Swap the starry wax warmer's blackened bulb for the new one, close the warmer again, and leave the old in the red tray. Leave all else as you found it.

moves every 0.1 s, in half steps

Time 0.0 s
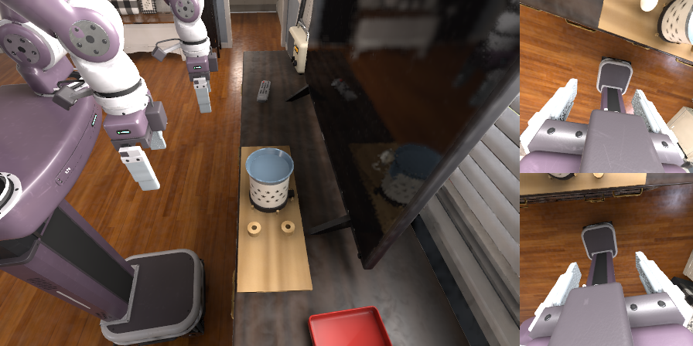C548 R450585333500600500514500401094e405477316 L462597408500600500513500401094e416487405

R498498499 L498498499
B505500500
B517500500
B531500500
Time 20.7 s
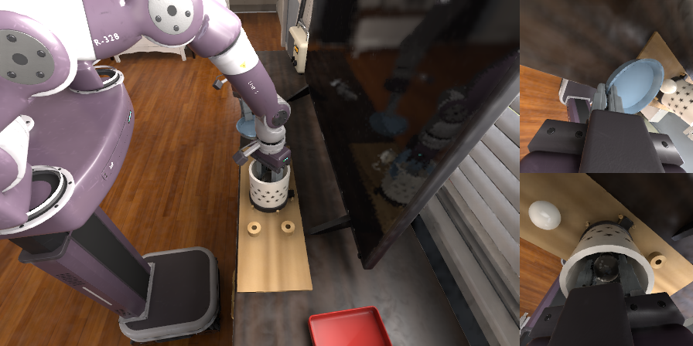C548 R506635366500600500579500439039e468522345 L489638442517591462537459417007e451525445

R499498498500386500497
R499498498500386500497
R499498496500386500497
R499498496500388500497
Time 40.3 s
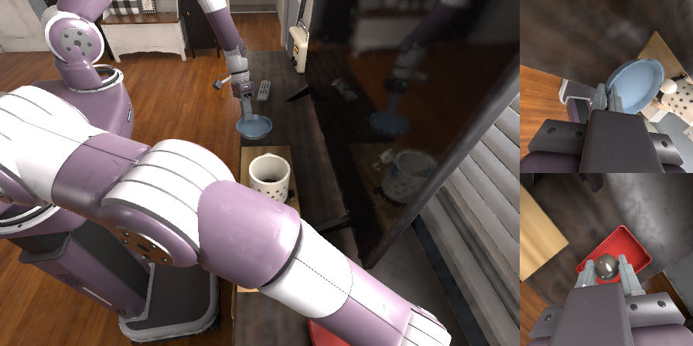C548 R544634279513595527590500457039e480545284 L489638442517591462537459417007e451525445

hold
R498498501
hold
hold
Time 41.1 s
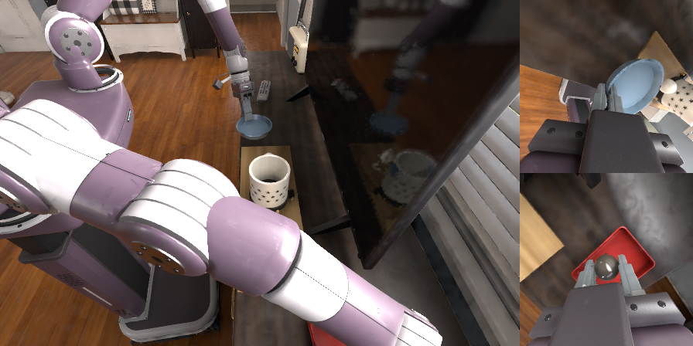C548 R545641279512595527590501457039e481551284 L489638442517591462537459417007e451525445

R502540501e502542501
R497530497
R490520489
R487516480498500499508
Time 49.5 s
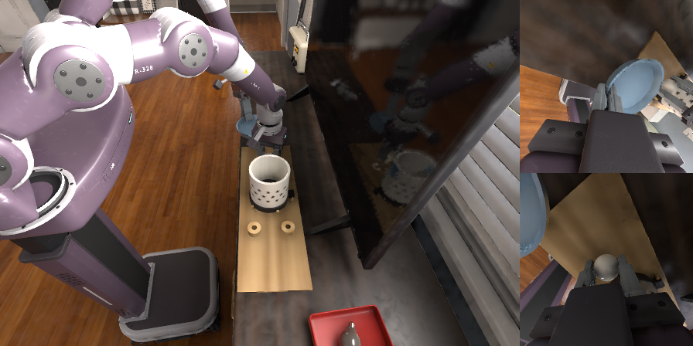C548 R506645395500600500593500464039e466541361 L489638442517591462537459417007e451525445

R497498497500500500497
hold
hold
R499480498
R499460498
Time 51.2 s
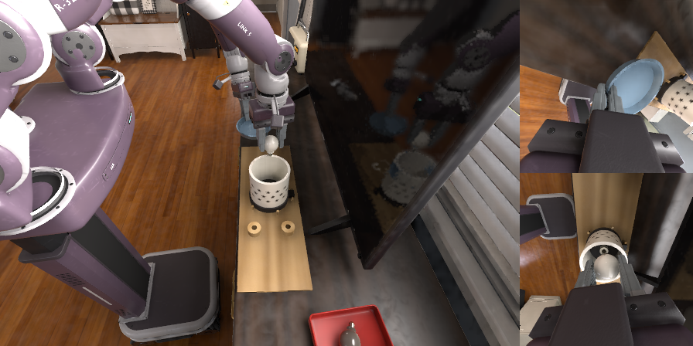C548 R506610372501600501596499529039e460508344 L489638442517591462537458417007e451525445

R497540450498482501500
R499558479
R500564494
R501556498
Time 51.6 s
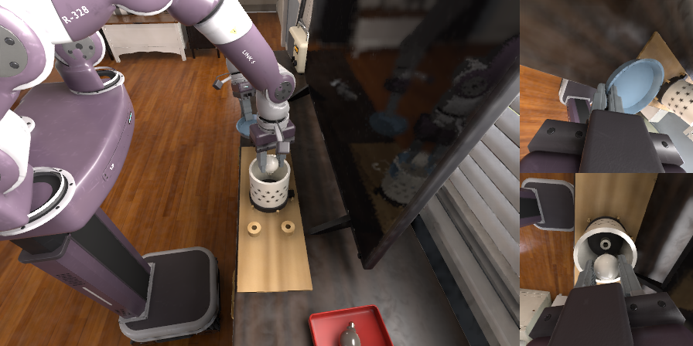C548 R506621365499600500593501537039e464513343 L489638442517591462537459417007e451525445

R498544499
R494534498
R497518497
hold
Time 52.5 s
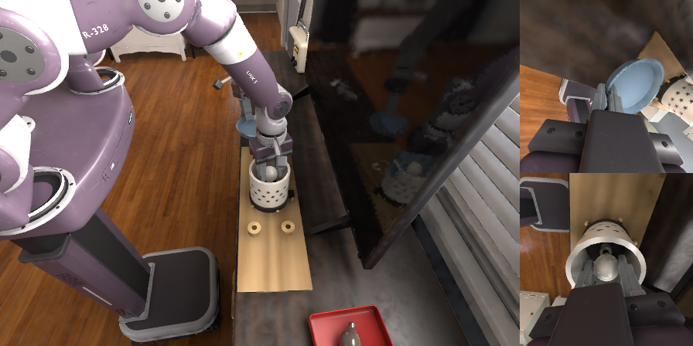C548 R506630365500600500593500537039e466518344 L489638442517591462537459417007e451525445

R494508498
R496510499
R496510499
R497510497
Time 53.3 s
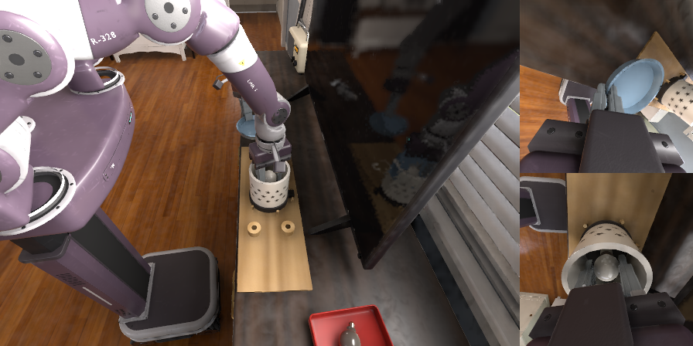C548 R506634366500600500593500537039e467521345 L489638442517591462537459417007e451525445

R497498497
hold
hold
hold
hold
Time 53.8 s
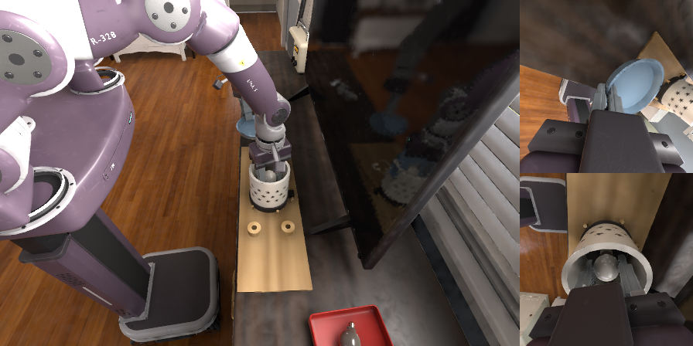C548 R506634366500600500593500537039e467521345 L489638442517591462537459417007e451525445

hold
R496498499500546500500
R496498499500592500500
R496498499500612500500
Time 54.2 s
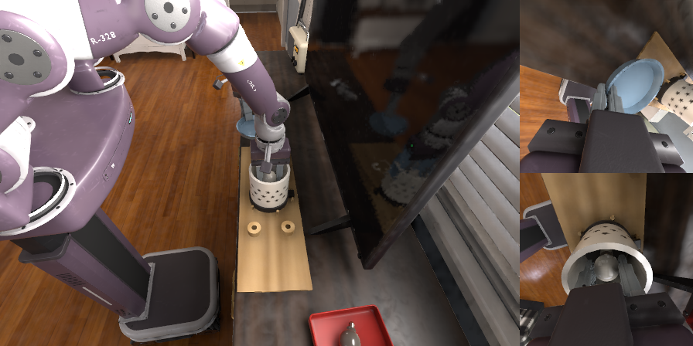C548 R505634366500600500600500495039e467521345 L489638442517591462537459417007e451525445

R496498499500614500500
R496500499502614501500
R496500499502614501500
R496500499500612500500
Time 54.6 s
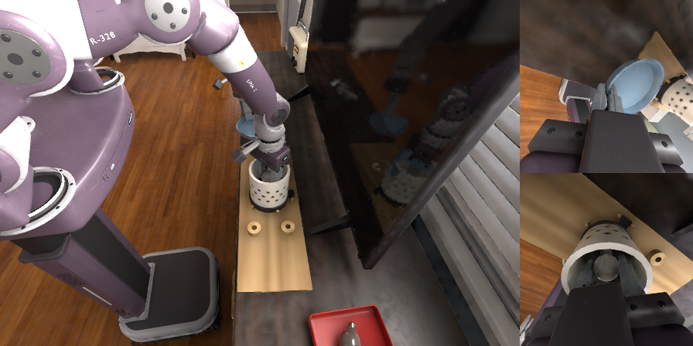C548 R505634366500600500563500422039e467521345 L489638442517591462537459417007e451525445

R495500497500612500500
R497500497502612501500
R497500497502614501500
R496500499502614501500
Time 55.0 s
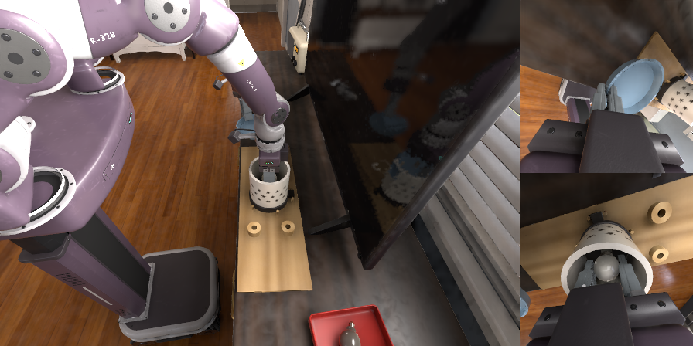C548 R505634366500600500484500401039e467521345 L489638442517591462537458417007e451525445

R496500499502612501500
R497498497502612501500
R497498497502612501500
R497498497502614501500
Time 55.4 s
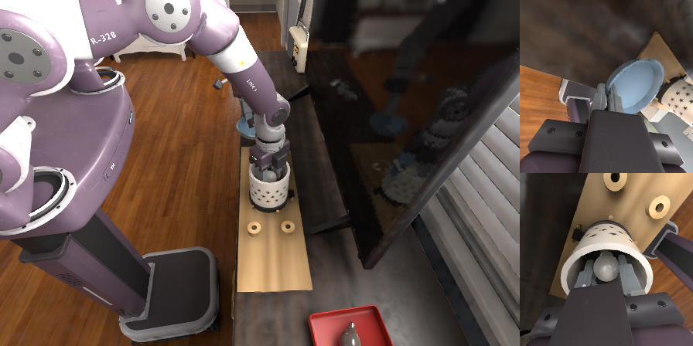C548 R505634366500600500423500436039e467522345 L489638442517591462537458417007e451525445

R497498497500614500500
R497500497500612500500
R497500497500612500500
R497500497502614501500
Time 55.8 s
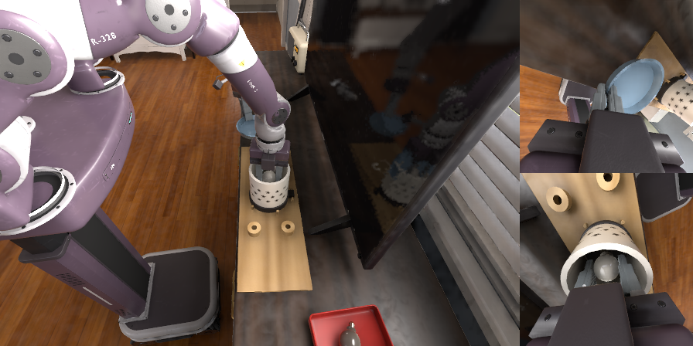C548 R505634366500600500403500525039e467522345 L489638442517591462537459417007e451525445

R497500497500606500512
R497500497500566500500
R497498497500524500500
hold
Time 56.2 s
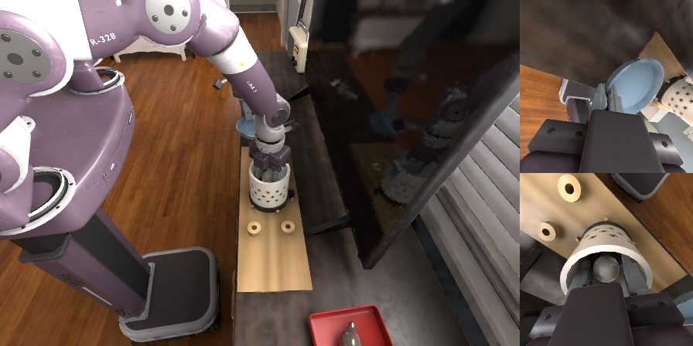C548 R505635366500600500421500561051e467522345 L489638442517591462537459417007e451525445

R499498498501492498500
R499498498501454498500
R499498498500412500500
R499498498500390500500
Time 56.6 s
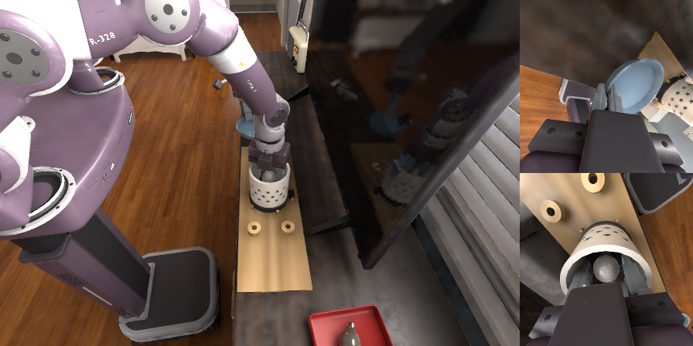C548 R505635366500600500403500522051e467522345 L489638442517591462537459417007e451525445

R499498498500386500500
R497498497500386500500
R497498497500386500500
R499498498500388500500
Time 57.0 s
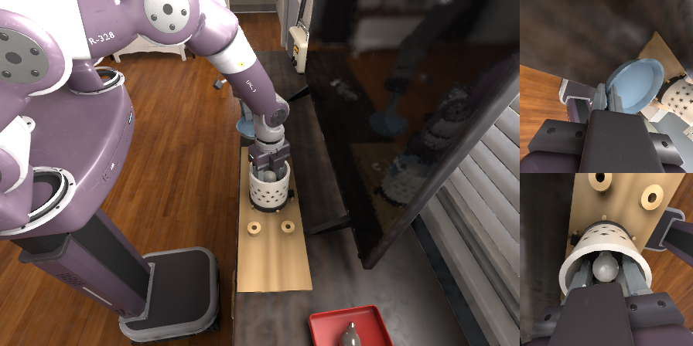C548 R505634366500600500419500442051e467522345 L489638442517591462537459417007e451525445

R499498498500388500500
R499498498500388500500
R499498498500388500500
R499498498500386500500
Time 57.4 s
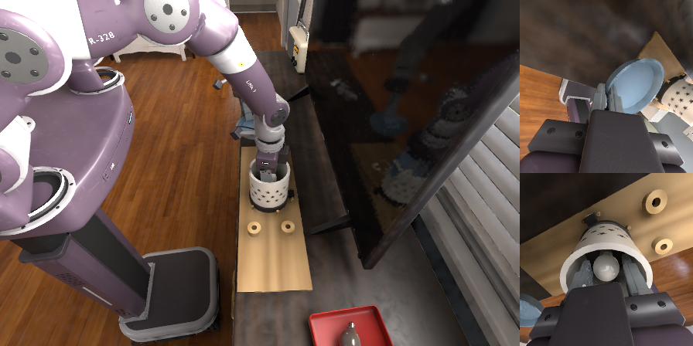C548 R505634366500600500488500401051e467522345 L489638442517591462537459417007e451525445

R497498497500386500500
R497498497500388500500
R497498497500388500500
R499498498500388500500
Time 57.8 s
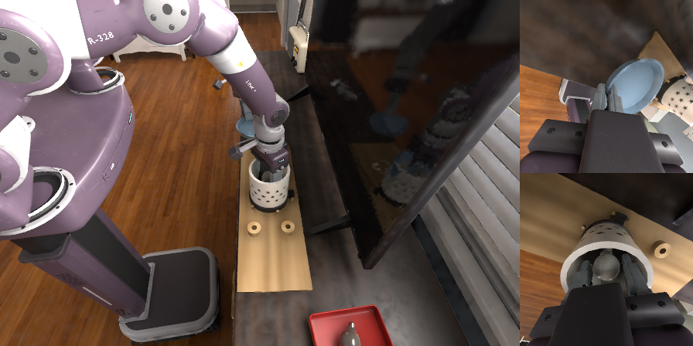C548 R505634366500600500565500424051e467522345 L489638442517591462537459417007e451525445

R499498498500386500500
R499498498500386500500
R497498497500386500500
R497498497500388500500
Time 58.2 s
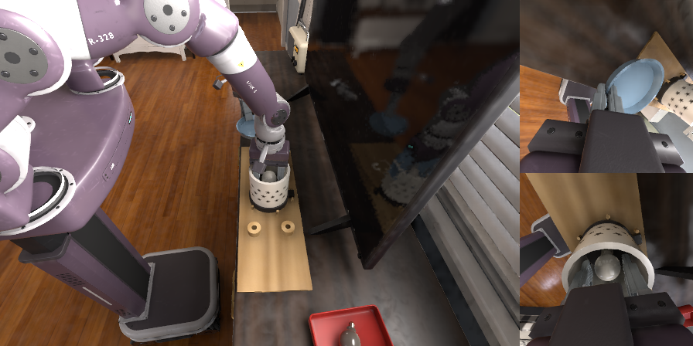C548 R505634365499600500600501498051e467522345 L489638442517591462537459417007e451525445

R499498498501388498500
R499498498501388498500
R499498498500388500500
R499498498500386500500
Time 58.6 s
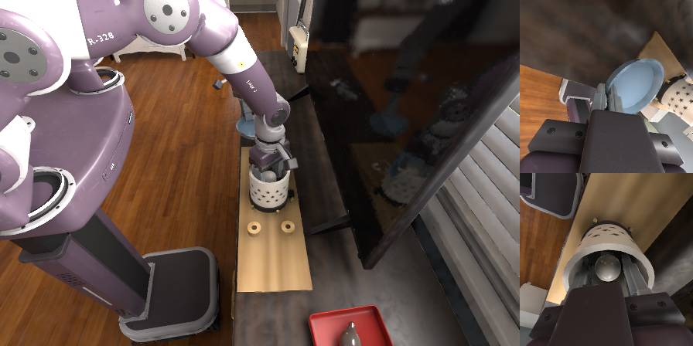C548 R505634366499600500569500573051e467522345 L489638442517591462537459417007e451525445

R499498498501386498500
R497498497501388498500
R496498499500396500500
R496498499500434500500
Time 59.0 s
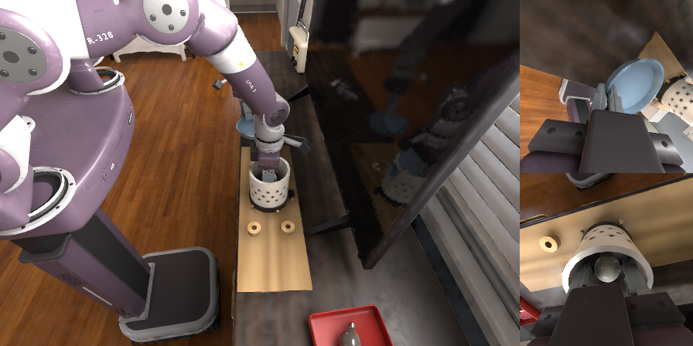C548 R505634366500600500505500600051e467522345 L489638442517591462537459417007e451525445

R499498498500474500500
hold
R499498498500502500497
hold
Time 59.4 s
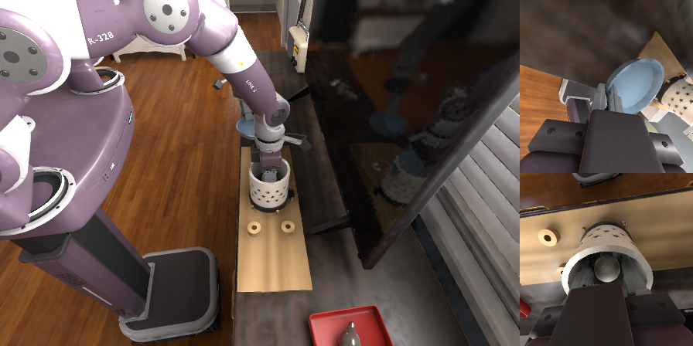C548 R505634366500600500493500600048e467522345 L489638442517591462537459417007e451525445

R499498498500500500497
hold
R499498498502500499497
hold
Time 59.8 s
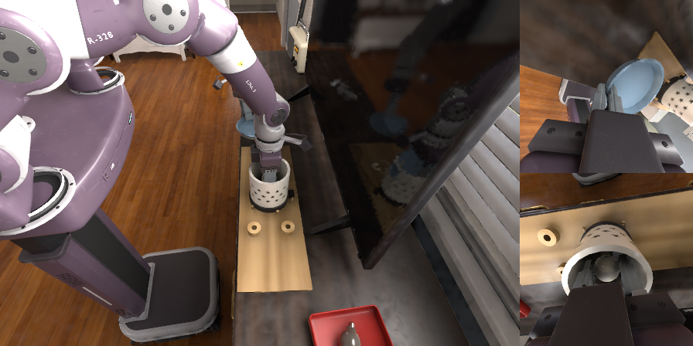C548 R505634366500600500493500600042e467522345 L489638442517591462537458417007e451525445

R497498497500500500497
hold
R497500497500500500497
hold
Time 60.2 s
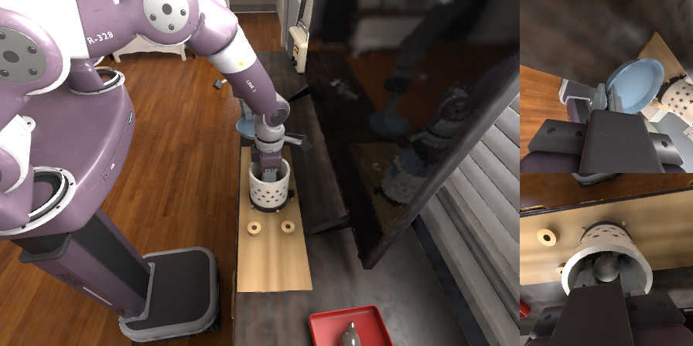C548 R505634366500600500493500600039e467522345 L489638442517591462537459417007e451525445

R497500497500508500497
R497500497500546500500
R497500497500588500500
R497500497500610500500
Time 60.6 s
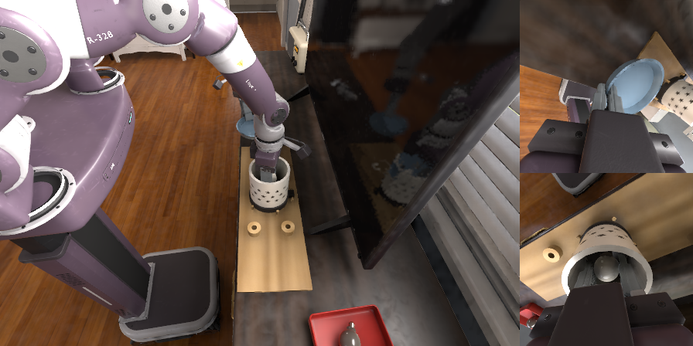C548 R505634366501600500526500597039e467522345 L489638442517591462537458417007e451525445

R497500497500614500500
R497500495500614500500
R497500495502612501500
R495500495502612501500
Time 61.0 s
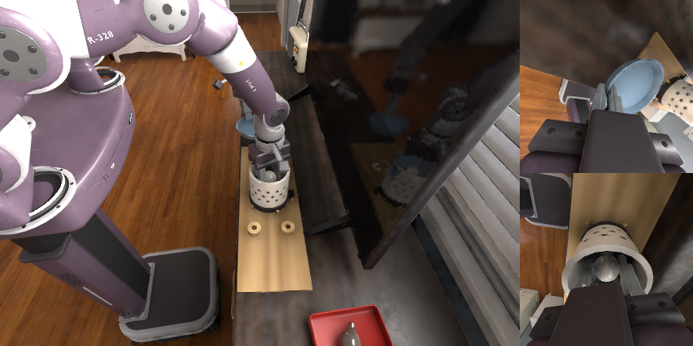C548 R505634366501600500593499536039e467522345 L489638443517591462537458417007e451525445

R495500495499614502500
R495500495499614502500
R493500494500614500500
R493500494500612500500
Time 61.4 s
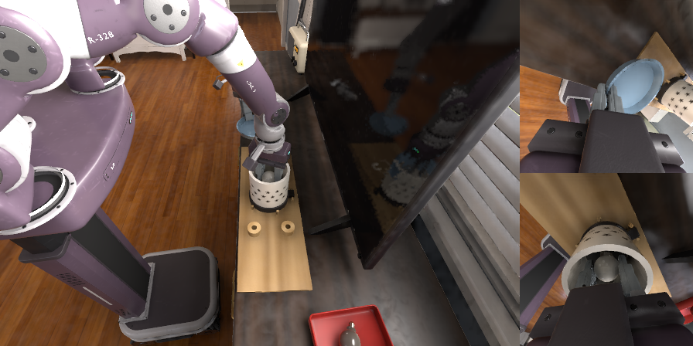C548 R506634366501600500589499455039e467522345 L489638442517591462537458417007e451525445

R493500494499612502500
R491500496499612502500
R491500496499614502500
R491500496501614502500
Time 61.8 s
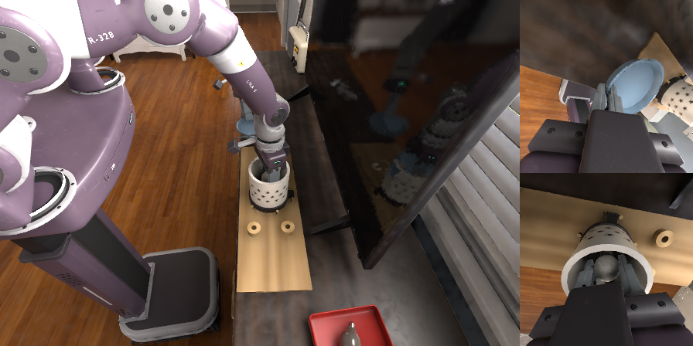C548 R506634366501600500526500403039e467522345 L489638442517591462537459417007e451525445

R493500496501612502500
R493500496501612502500
R492500498502614501500
R492500498500614500500
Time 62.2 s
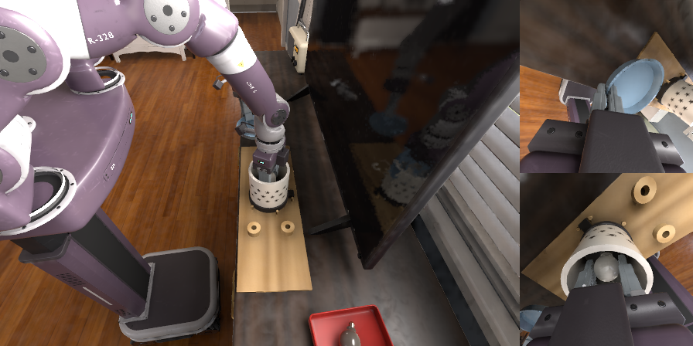C548 R505635366501600500446500416039e467522345 L489638442517591462537459417007e451525445

R492500498501612502500
R494500498501612502500
R494500498502614501500
R494500498500614500500
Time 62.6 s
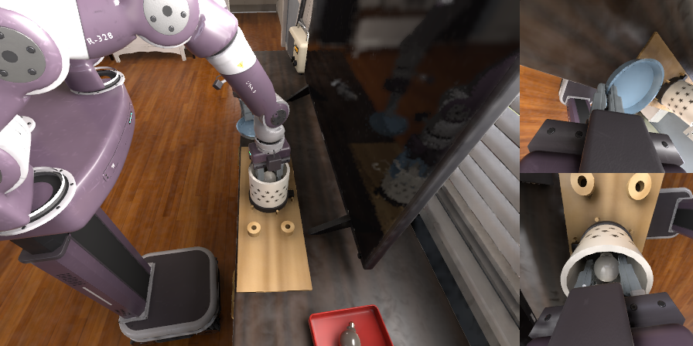C548 R505635365501600500401501484039e467522345 L489638442517591462537459417007e451525445

R496500499499612502500
R496498499502612501500
R496498499502606501500
R496498499502568501500
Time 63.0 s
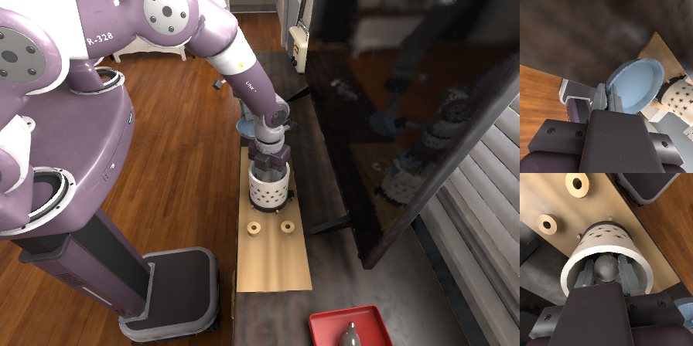C548 R505635365500600500418500557039e467522345 L489638442517591462537459417007e451525445

hold
R496498499500504500500
hold
hold
R497498497500500500500
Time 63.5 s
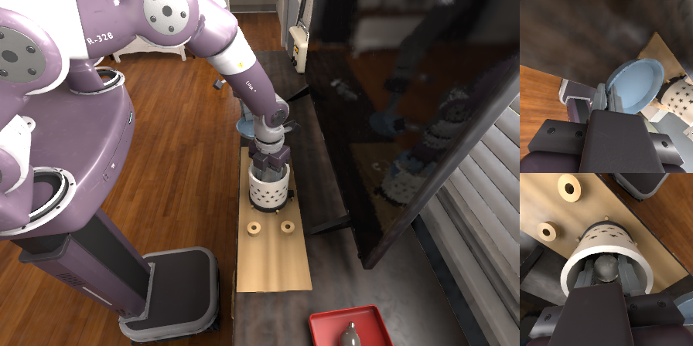C548 R505635365501600500421501561039e467522345 L489638442517591462537459417007e451525445

hold
hold
hold
R499498498500498500512
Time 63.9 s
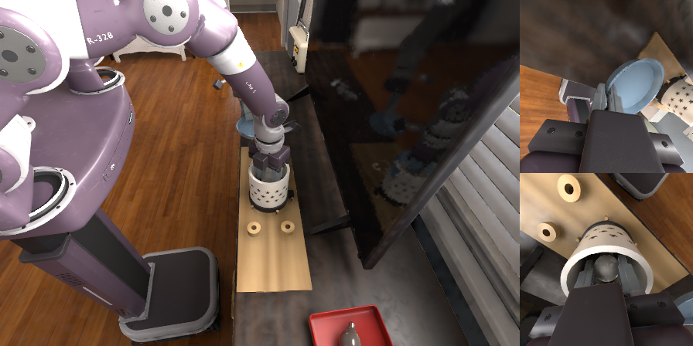C548 R505635365501600500421500562039e467522345 L489638442517591462537459417007e451525445

hold
hold
hold
R498498499500496500500
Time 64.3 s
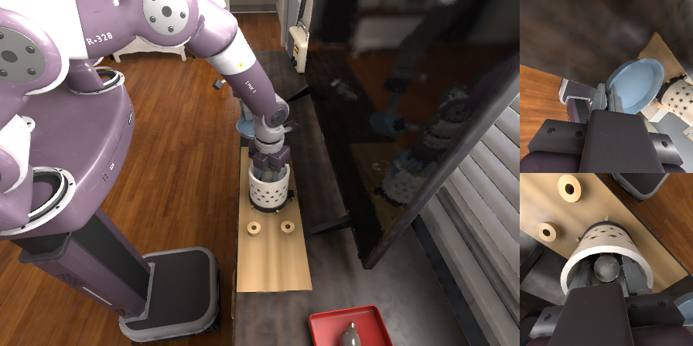C548 R505635365500600500421500561051e467522345 L489638442517591462537459417007e451525445

R498498499500460500500
R498498499500418500500
R499498498502394501500
R499498498502386501500
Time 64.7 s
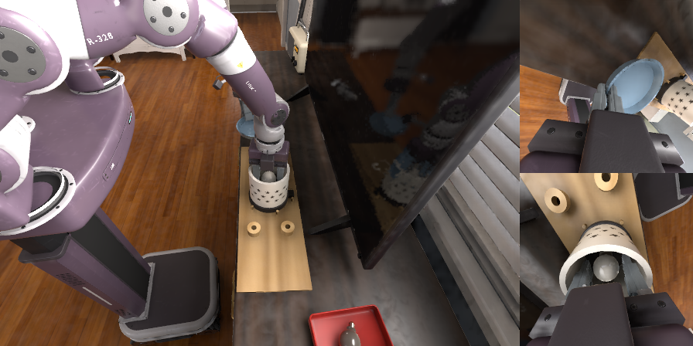C548 R505635366500600500400500505051e467522345 L489638442517591462537458417007e451525445

R499498498500386500500
R499498498500388500500
R499498498500388500500
R497498495500386500500
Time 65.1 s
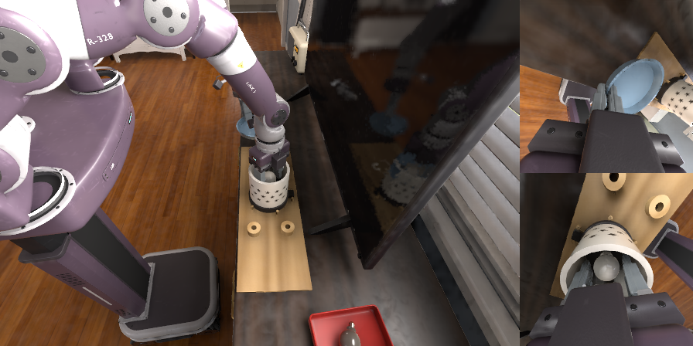C548 R505635366500600500429500429051e467522345 L489638442517591462537459417007e451525445

R497500495500386500500
R497500497500388500500
R498498499500388500500
R498496499500388500500
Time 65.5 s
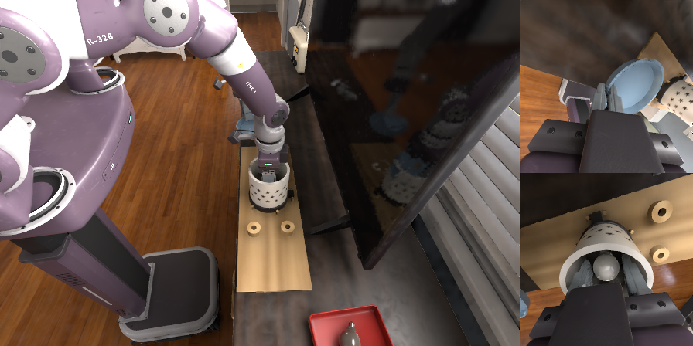C548 R505635366500600500505500400051e467522345 L489638442517591462537459417007e451525445

R499498498500386500500
R499498498500386500500
R499498498500388500500
R499498498500388500500
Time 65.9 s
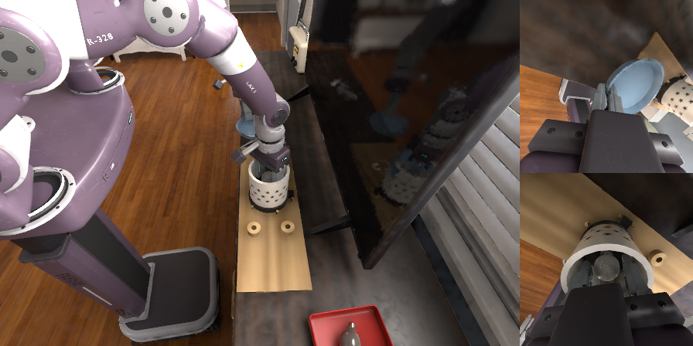C548 R505635366500600500577500436051e467523345 L489638442517591462537459417007e451525445

R497498497500388500500
R497498497500388500500
R497498497500386500500
R499498498500386500500
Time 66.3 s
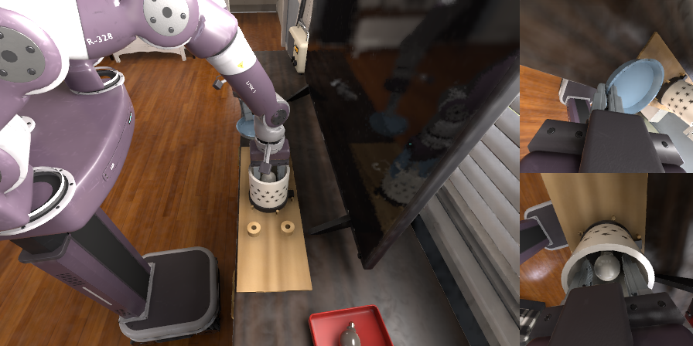C548 R505635366500600500599500515051e467522345 L489638442517591462537459417007e451525445

R499498498501388498500
R499500498501388498500
R497500497500388500500
R497498497500386500500
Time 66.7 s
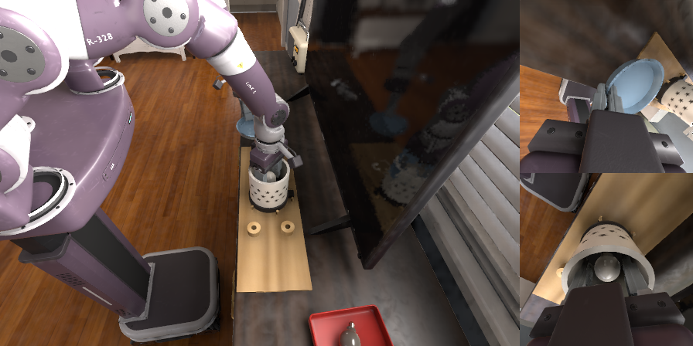C548 R505635366500600500556500583051e467523345 L489638442517591462537459417007e451525445

R499498498500386500500
R499498498500390500500
R499498498500426500500
R499498498502470501500
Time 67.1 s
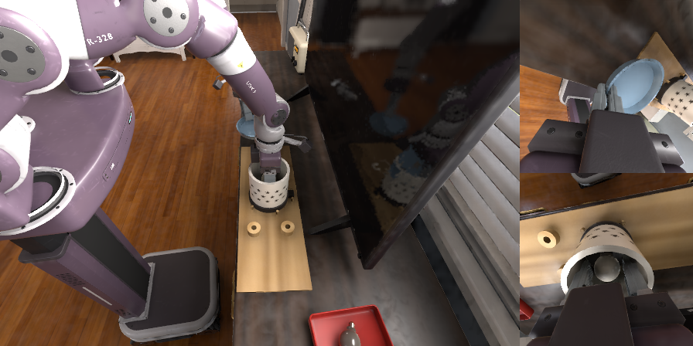C548 R505635366500600500494500600051e467523345 L489638442517591462537459417007e451525445

R499498498502494501500
R499498498500500500497
hold
R499498498501500498497
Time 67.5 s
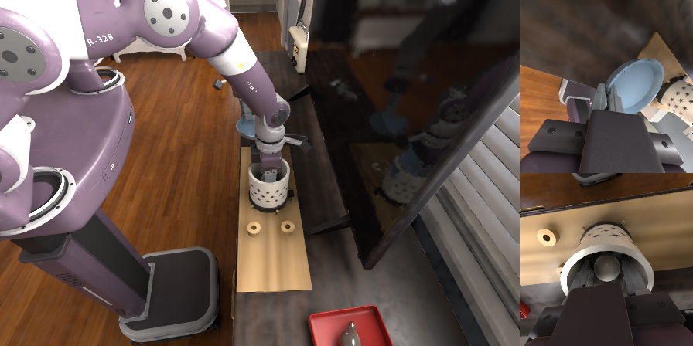C548 R505635366500600500493500600045e467523345 L489638442517591462537459417007e451525445

hold
R497498497500500500497
hold
R499498498500502500497
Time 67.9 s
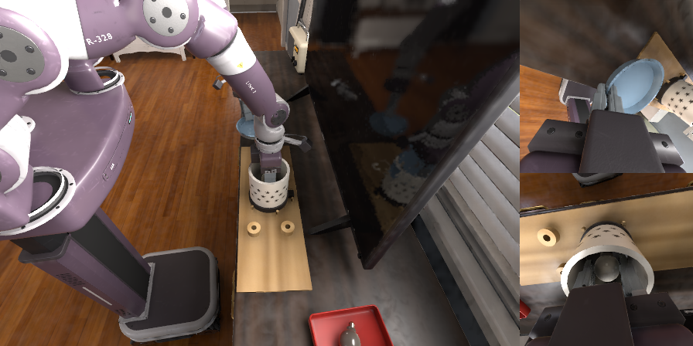C548 R505635366500600500493500600040e467523345 L489638442517591462537459417007e451525445

hold
R499498498500500500497
hold
R499498498500502500497
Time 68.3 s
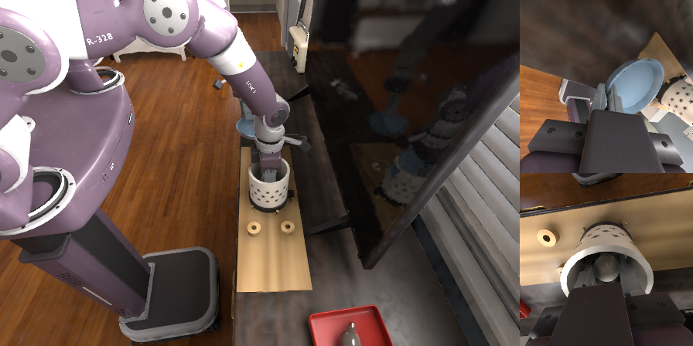C548 R505635366500600500494500600039e467523345 L489638442517591462537459417007e451525445

R499498498500538500500
R499498498500582500500
R499498496500606500500
R497498495500612500500
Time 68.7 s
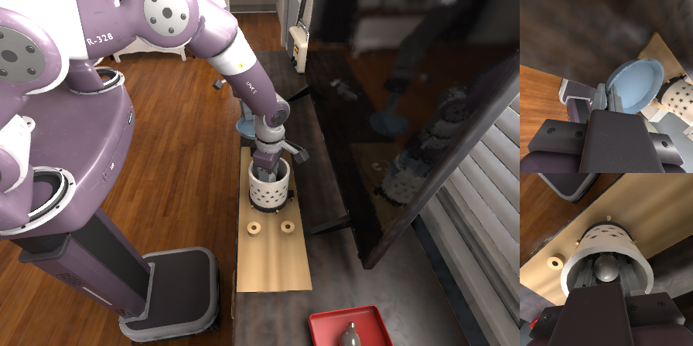C548 R505635366500600500551500586039e467523345 L489638443517591462537458417007e451525445

R497498495500614500500
R497498495500614500500
R497496495500614500500
R497496495500614500500
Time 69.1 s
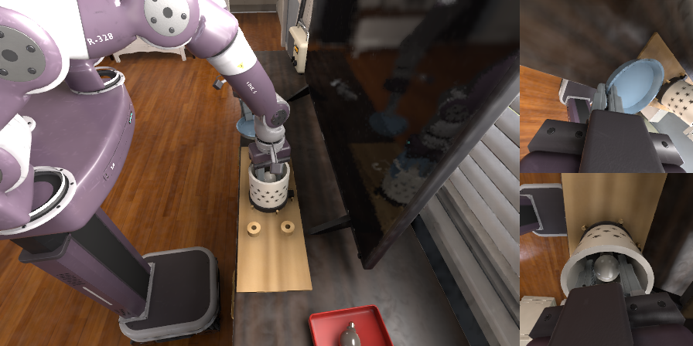C548 R505635366500600500598500520039e467523345 L489638443517591462537458417007e451525445

R497498495500612500500
R497498495500612500500
R497498495500614500500
R495498495500614500500
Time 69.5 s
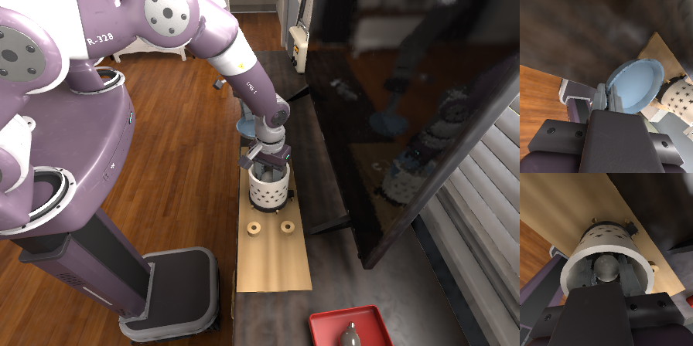C548 R505635366500600500580500441039e467523345 L489638442517591462537458417007e451525445

R495498495500612500500
R495498497500612500500
R495498497499612502500
R495498497499614502500
